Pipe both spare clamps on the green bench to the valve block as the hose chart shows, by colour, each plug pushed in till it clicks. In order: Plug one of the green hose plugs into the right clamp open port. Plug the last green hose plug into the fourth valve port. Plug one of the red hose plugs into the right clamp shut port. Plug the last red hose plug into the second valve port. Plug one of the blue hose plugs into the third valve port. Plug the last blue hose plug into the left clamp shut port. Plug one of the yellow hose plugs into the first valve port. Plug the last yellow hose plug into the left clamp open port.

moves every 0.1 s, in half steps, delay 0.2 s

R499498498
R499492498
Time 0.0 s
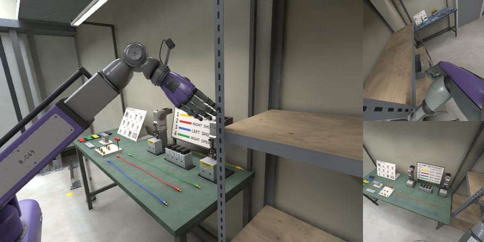C514 R515521392569552551536536414093t515490622i521603619m504605623r487605619l472601598e449503386

R499480498e500480500
R500462500e499462502
R500452500e500452500
R499452498e499452498
R499460498e499460498
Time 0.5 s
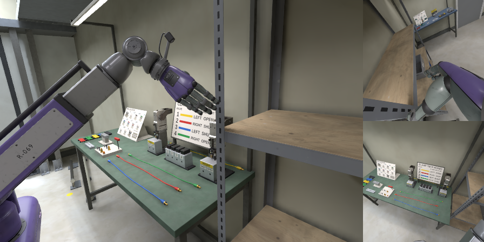C514 R515516392569552550536536414093t515490622i521603619m504605623r487605619l472601598e449499386

R499476498
hold
hold
hold
hold
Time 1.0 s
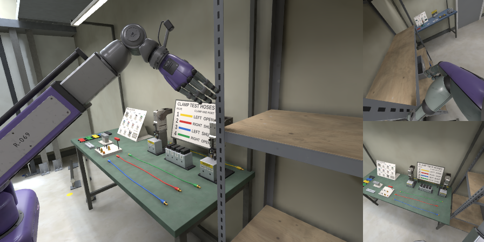C514 R515509392569552550536536414093t515490622i521603619m504605623r487605619l472601598e449491386

hold
Ri499500500m500491501r500497501
Ri497500500m500472498r500478503l501490505
Ri495500500m501446483r501449493l503466506
Rm502443468r503433467l507442491
Ri497500500m502459467r503450460l508444473
Rr502474465l506464470
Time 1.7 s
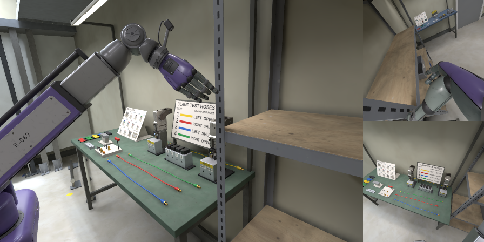C514 R515509392569552550536536414074t515490622i517603619m505555610r488557615l475570605e449491386

Rm501494490r501495487l504486479
Rr501497496l503496490
Rr501499497l502498494 B500502500
Rm500500499r500499497 B503510500
Rr500500498 B507523500
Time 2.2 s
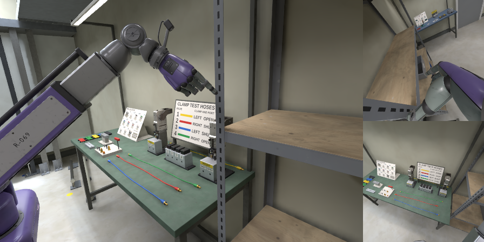C514 R515509392569552551536536414065t515490622i516603619m506536587r491531582l481533573e449491386

Rr500500498 B510537500
B513548500
B515555500
B517559500
B516557500
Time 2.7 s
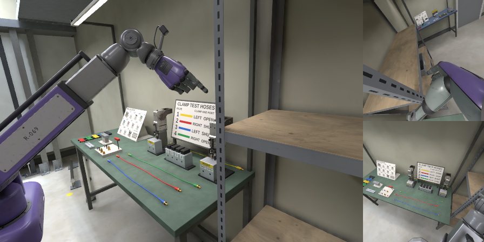C514 R509509409569552551536536414065t515490622i516603619m506536587r491531579l481532571e444491400

B514552500
B511542500
B508530499
B505516499
R500500494
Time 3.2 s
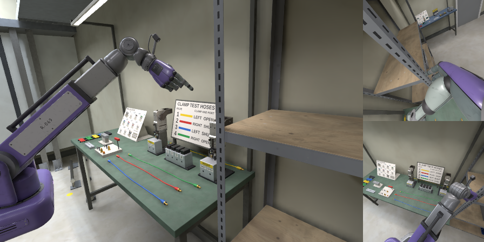C514 R501509436569552550536536414065t515490622i516603619m506536587r491531579l481532571e435491427

hold
hold
hold
hold
hold
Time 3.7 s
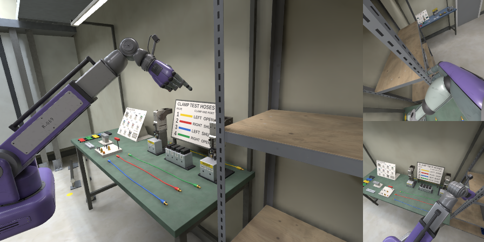C514 R500510437569552550536536414065t515490622i516603619m506536587r491531579l481532571e434492431

R502516506501500504500t500501500
R503536516500500508500t500504500i500496501
R505564530500502515500t500508500i500493502
R505584538500504521500t500510500i500491503
R503596543501506523500t500511499i499492502
R501600544499506525500t500510495i499492500
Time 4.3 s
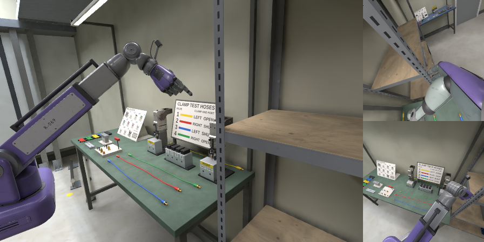C514 R501519441566557550533538414057t515495622i516598620m506536587r491531579l481532571e437498435

R497604545499506525500t500512488i500491493
R495604544497508526500t500510487i500490488
R492602542497508524500t501510489i501490485
R490604543495508525500t501509493i501490489
R490602541495510525500t502510495i502490494
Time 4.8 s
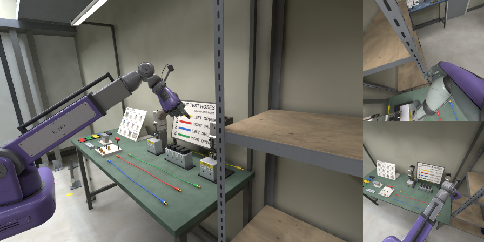C514 R500546453556570545518543412032t515513610i515584614m506536587r491531579l481532571e444513448

R487602540493512525500t501510497i501490498
R485604538491514524500i501494498m500500499r500500498l501500499
R484606536491514524500t500499500i500499500m499500500r500500499l501500500
R483606534488516522500t500501500i500498500m500500501
R485604532487518521500t500503499i501494499m500500499r500500499l501500500
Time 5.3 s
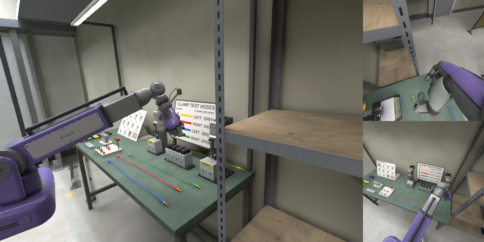C514 R497573463545582535501539408013t517526604i517570605m506536586r491531578l482532570e450531462

R485604532485520519500t501514495i503484493m501498496r500499496l501499497
R487606531483522520500t500500499i500499500m500501500r500500499l500500501
R493608531480524517500t500498501i499504502m500501501r500500501
R499608530479528513500l500501502
R506604527478530509500t500497501m500500501
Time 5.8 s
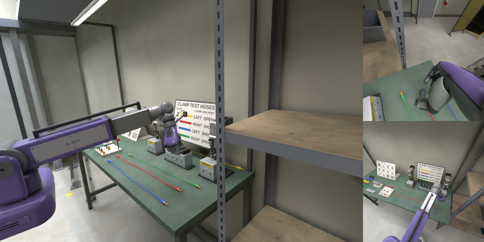C514 R493601471534592517479526406003t517531602i519562602m506536585r491531577l482531569e458553478

R513598523476532505500
R523588520477530501500
R531578518479530498500
R529556512482522497500
R521536508489516497500
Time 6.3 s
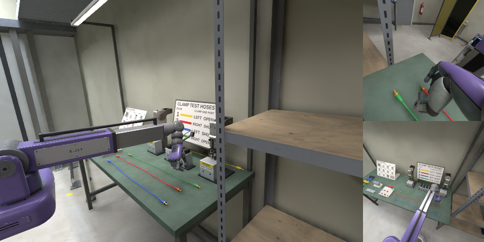C514 R496626476531594489453505412011t517527604i517568605m506536587r491531579l482532570e472578495

R511516503495508497500
hold
hold
hold
hold
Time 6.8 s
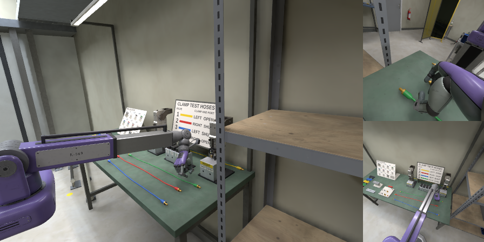C514 R500633478531593479445500417011t517527604i517568605m506536587r491531579l482532570e477584499

hold
hold
R497496497
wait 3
R511510495
R525526492500502500500
R536542489
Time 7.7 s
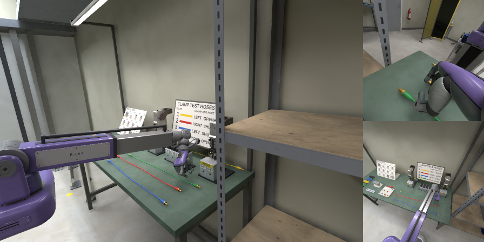C514 R500633478531593479445500417011t517527604i517568605m506536587r491531579l482532570e477585499

R538548488500502500500
R528544489500502500500
R517538495
R506532498
R501528498
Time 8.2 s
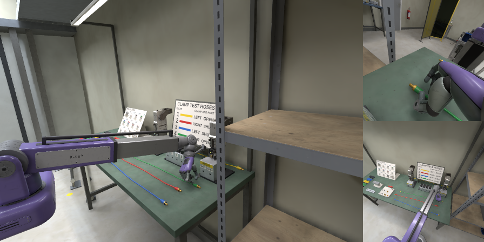C514 R508644476530593478443499418011t517527604i517568605m506536587r491531579l482532570e485595498

R499518496
hold
hold
R500502500
R500506500i500501501
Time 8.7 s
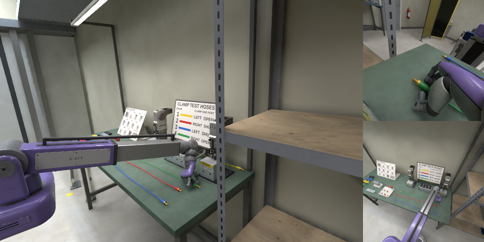C514 R509648476531593478443499418011t517527604i518568605m506536587r491531579l482532570e486598498

Ri500502501
hold
Ri499502502
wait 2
R499504498t500503501i500498501
Rt500505501i500496501
hold
Ri500496500
Rt499502500i500496500
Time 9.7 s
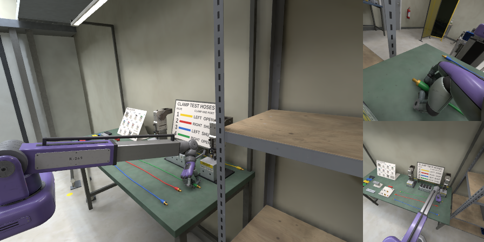C514 R508648475531593478443500418007t518529604i518565604m506536587r491531579l482532570e485598498

Rt499502500i500496500
R499502498t499502500i500496500
Ri500500501
Rt500507497i501493496m500499498r500499497l501500499
Rt500503498i501496498m500500499r500500499l500500499
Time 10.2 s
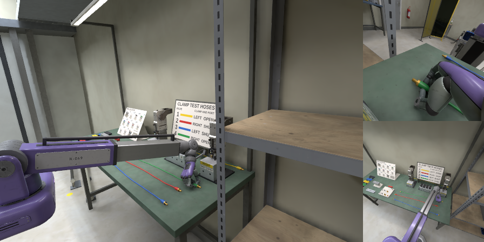C514 R508648476531593479443500418002t518532604i519561604m506536587r491531579l482532570e485598498

R500500500t500499500i500501500m500500501r500500501l500500501
R500496500m500501501r500500501l500500501
Rt500497501m500500501r500500501
Rt500497500i500502500
Ri500502500
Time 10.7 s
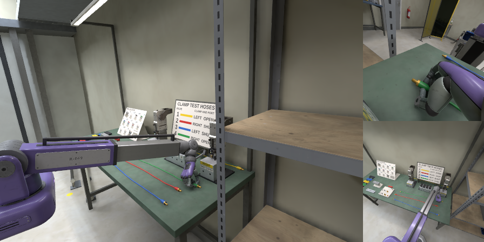C514 R509649476531593479443500418001t518532603i519561604m507536587r491531579l482532570e485598498

R499492498t500494500i499505501
R499478496t500496500i499506501
R498466499t499498501r500500499
R492458502
R482456510
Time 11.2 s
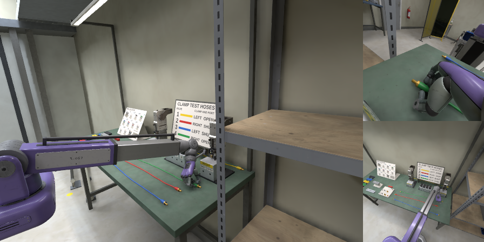C514 R509647476531593479443500418010t518526603i518566605m507536587r491531579l482532570e485597498

R470458518
R467466521
R472474517
R482482510
hold
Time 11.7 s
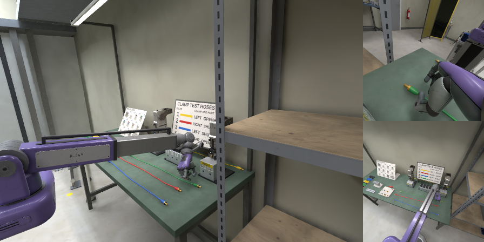C514 R503637480531593479444500417011t517527604i518568605m507536587r491531578l482532570e480587501

hold
hold
R508508491500498500500
R521520485500496500500
R531532478500494500500
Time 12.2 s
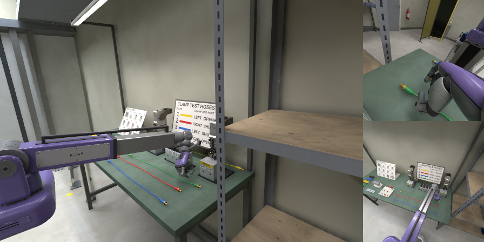C514 R502635481531593479444500417011t517527604i518568605m507536587r491531578l482532570e479587501

R533538477502492499500
R523538480
R515534487500496500500
R506530494
R501526498
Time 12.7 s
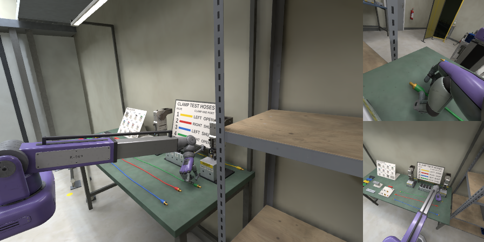C514 R508644476532593480447500415011t517527604i518568605m507536587r491531578l482532570e484595498

R498516499
R498504499
hold
Rt500504500i500498501
Rt500505500i500496500
